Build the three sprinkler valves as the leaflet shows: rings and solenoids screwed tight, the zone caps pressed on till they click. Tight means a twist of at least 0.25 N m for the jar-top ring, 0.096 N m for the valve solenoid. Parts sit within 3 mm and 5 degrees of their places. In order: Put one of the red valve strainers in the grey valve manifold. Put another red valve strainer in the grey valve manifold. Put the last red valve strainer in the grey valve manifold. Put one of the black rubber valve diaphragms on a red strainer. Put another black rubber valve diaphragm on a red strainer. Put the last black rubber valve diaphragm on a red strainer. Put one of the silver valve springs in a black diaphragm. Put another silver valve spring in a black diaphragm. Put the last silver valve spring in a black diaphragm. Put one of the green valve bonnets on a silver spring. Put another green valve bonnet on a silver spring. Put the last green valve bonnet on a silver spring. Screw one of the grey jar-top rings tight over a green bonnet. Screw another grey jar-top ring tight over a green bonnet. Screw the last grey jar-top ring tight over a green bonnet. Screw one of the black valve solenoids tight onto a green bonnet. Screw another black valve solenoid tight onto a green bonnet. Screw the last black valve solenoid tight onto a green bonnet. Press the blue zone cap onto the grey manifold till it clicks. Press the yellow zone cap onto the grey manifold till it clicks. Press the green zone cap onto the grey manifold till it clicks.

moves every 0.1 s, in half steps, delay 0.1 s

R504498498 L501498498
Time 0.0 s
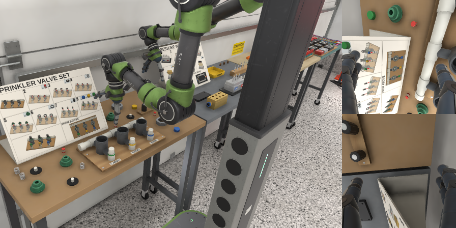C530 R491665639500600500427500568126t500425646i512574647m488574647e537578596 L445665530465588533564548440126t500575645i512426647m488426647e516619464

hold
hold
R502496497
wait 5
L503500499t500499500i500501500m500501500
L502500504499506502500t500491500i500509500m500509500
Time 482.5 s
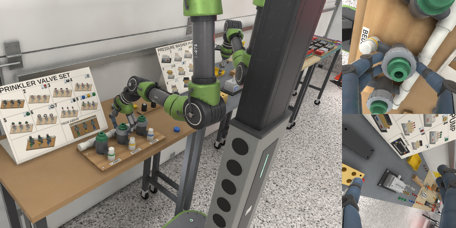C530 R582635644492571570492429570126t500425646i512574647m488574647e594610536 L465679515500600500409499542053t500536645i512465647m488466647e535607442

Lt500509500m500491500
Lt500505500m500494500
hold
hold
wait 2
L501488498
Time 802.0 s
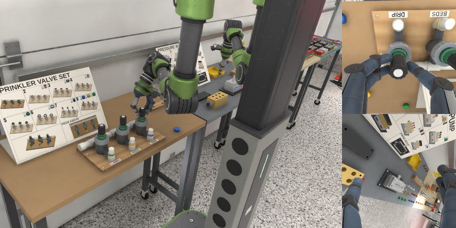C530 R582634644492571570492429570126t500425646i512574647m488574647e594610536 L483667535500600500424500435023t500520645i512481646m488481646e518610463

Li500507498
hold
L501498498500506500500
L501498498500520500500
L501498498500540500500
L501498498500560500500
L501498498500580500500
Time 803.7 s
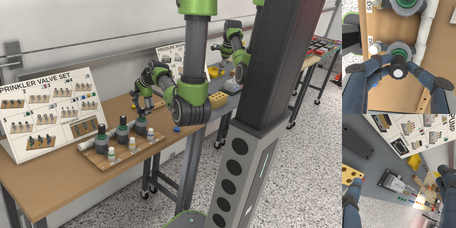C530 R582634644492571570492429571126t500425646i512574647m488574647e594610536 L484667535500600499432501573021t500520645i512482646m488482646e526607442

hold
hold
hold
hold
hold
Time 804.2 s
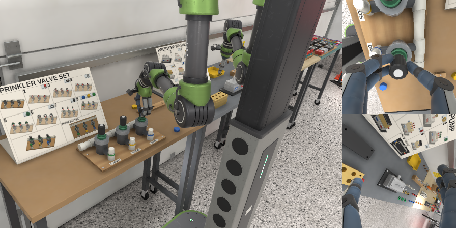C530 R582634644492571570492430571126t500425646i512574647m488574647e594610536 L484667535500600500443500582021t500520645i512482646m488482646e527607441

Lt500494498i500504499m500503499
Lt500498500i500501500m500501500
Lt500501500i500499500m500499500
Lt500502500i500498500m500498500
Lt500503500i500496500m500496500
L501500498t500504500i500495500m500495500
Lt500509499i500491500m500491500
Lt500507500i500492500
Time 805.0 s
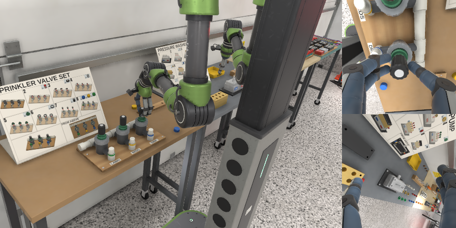C530 R582634644492571570492429570126t500425646i512574647m488574647e594610536 L484667535500600500442500582031t500525646i512478646m488477646e527607441

hold
Lt500501500m500497500
L499500497500498500500
L499498497500484500500
L501498498500464500500
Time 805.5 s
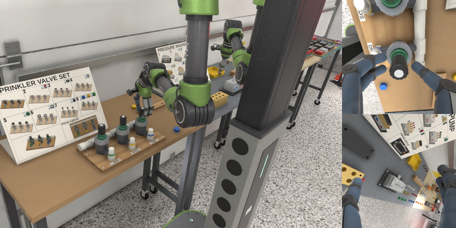C530 R582634644492571570492429570126t500425646i512574647m488574647e594610536 L484667535500600500442500581043t500531645i512471646m488471646e527607441

L501498498500434500500
L501500498499408502500
L500498500499386502500
L499498502501370503500
L499496502501362503500
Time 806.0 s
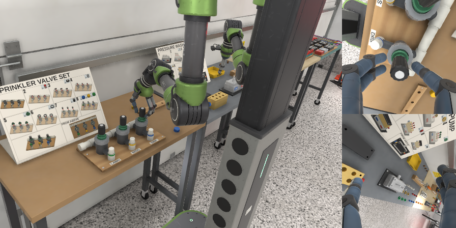C530 R582634644492571570492429570126t500425646i512574647m488574647e594610536 L484667534501600499408501539043t500531645i512471646m488470646e524608444

L499496502501360503500
L498496499499372502500
L498498499497390501500
L499498497497414501500
L501498498498438499500
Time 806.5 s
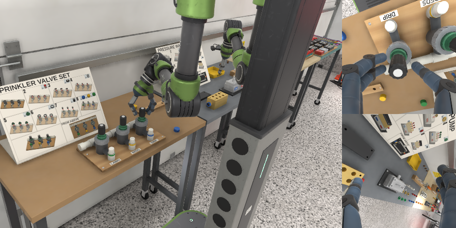C530 R582634644492571570492430571126t500425646i512574647m488574647e594610536 L483667535500600500412500453043t500531645i512471646m488470646e520610458

L501498498498462499500
hold
hold
L502500497
hold
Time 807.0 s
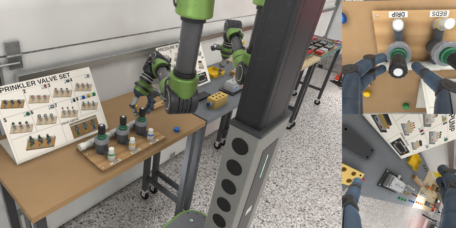C530 R582634644492571570492429570126t500425646i512574647m488574647e594610536 L483667535500600499425500434043t500531645i512471646m488470646e518610463

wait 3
L499500497
hold
hold
Lt500492500i500508500m500508500
L502500497t500488500i500512500m500511500
Lt500489500m500511500
Lt500497499i500503499m500502499
Lt500495498i500504499m500504499
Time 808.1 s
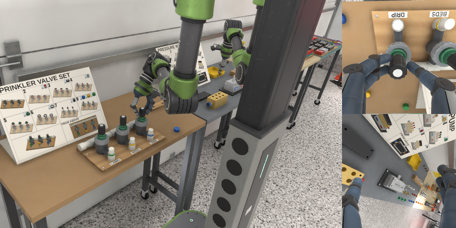C530 R582634644492571570492429570126t500425646i512574647m488574647e594610536 L483667535501600499424500434024t500521645i512480647m488479646e518610463

Lt500492497i500506498m500505498
Lt500493498
Lt500493498i500506498m500505499
L501498498500508500500
L501498498500520500500m500506499
L501500498502540501500
L501500498502560501500
L501500498502580501500
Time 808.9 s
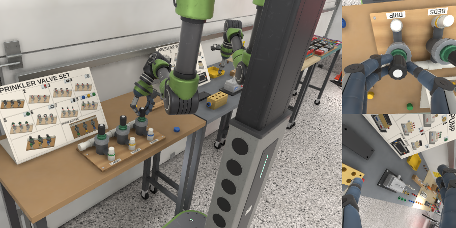C530 R582634644492571570492429571126t500425646i512574647m488574647e594610536 L483667535501600499419500442021t500519645i512481646m488481646e519610461

L501500498500594500500
L501500498500606500500
L502500497500612500500
L502500497502616501500
L502500497502616501500
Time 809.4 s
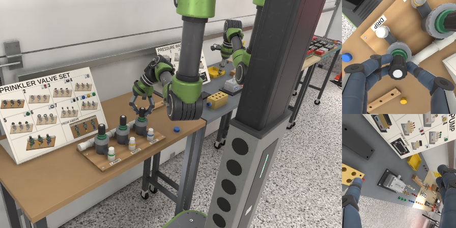C530 R582634644492571570492430571126t500425646i512574647m488574647e594610536 L483667535501600499400501503021t500519645i512482646m488481646e521609451

L502500497502610501500
L502500497502600501500
L500500496503582502500
L500500496503562502500
L500500496502542501500
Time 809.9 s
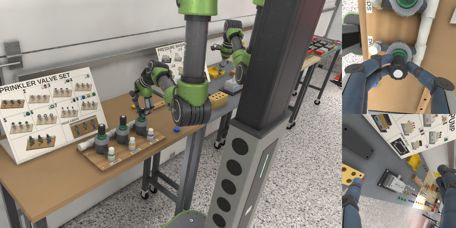C530 R582634644492571570492429571126t500425646i512574647m488574647e594610536 L484667535500600499432501573021t500520645i512482646m488482646e527607442

Li500503499
hold
hold
hold
hold
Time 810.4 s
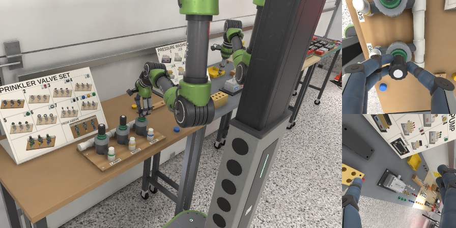C530 R582634644492571570492430571126t500425646i512574647m488574647e594610536 L484667535499600500443500582022t500520645i512482646m488481646e527607441

Lt500496499i500502500m500503499
Lt500501500i500501500m500501500
Lt500502500i500498500m500498500
Lt500503500i500497500m500497500
Lt500503500i500495500m500496500
Lt500508500i500491500m500492500
Li500492500m500492500
hold
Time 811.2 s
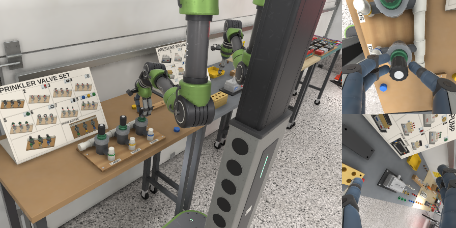C530 R582634644492571570492429570126t500425646i512574647m488574647e594610536 L483668535499600499443500582035t500527645i512475646m488475646e527607441

Li500497500
L501498498
L501498498500492500500m500499500
L501498498500476500500
L501498498501450498500
L501500498500420500500
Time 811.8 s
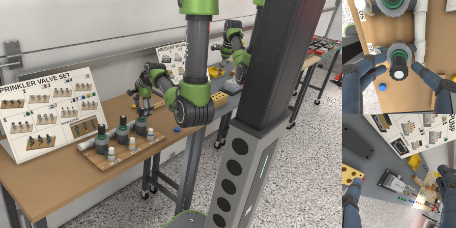C530 R582634644492571570492429570126t500425646i512574647m488574647e594610536 L483667535499600499439500579043t500530645i512471646m488471646e527607441

L501500498500394500500
L502498501501376503500
L499498502501366503500
L499498502501360503500
L499498502499366502500
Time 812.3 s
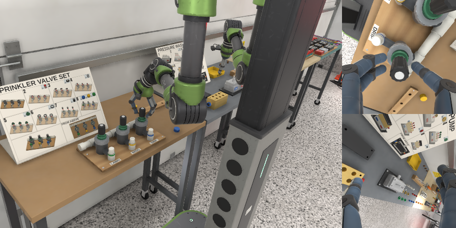C530 R582634644492571570492429570126t500425646i512574647m488574647e594610536 L484668534501600499402501520043t500530645i512471646m488470646e522609448

L500496500499378502500
L501496498497402501500
L499496497498426499500
L501498498498452499500
L502498497498474499500
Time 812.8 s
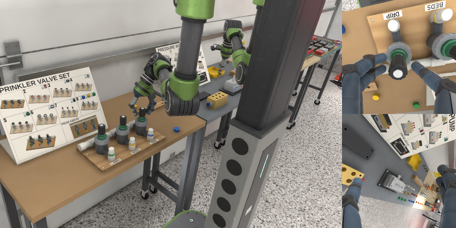C530 R582634644492571570492430571126t500425646i512574647m488574647e594610536 L484667535500600500419500441043t500530645i512471646m488470646e519610462

L501498498
L501500498500496500500
hold
hold
hold
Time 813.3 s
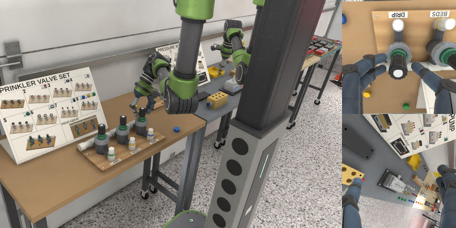C530 R582634644492571570492429571126t500425646i512574647m488574647e594610536 L484667535500600500424500435043t500530645i512471646m488470646e518610463

Lt500497500i500503500m500504500
Lt500489500i500511500m500511500
Lm500511500
Lt500499500i500501500m500501500
Lt500496499i500503499m500504499
Lt500492498i500506499m500506499
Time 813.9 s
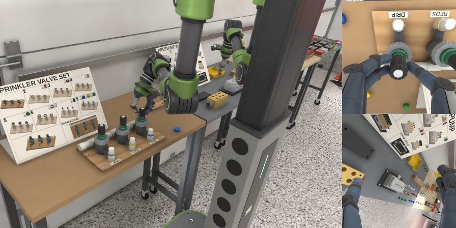C530 R582634644492571570492429570126t500425646i512574647m488574647e594610536 L484668535500600500424500435027t500523645i512478646m488479646e518610463

Lt500491498i500507499m500507499
Lt500493498m500505499
Lt500493498i500505499m500506498
hold
L501500498500502500500
L499500497500512500500
L499500497500528500500
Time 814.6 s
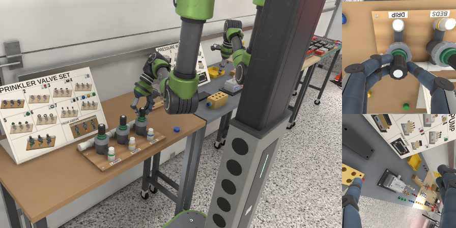C530 R582634644492571570492429570126t500425646i512574647m488574647e594610536 L484668535501600500423500436021t500520645i512481646m488481646e518610463

L501500498500550500500
L501498498500570500500
L501500498500588500500
L501500498502602501500
L501500498502610501500
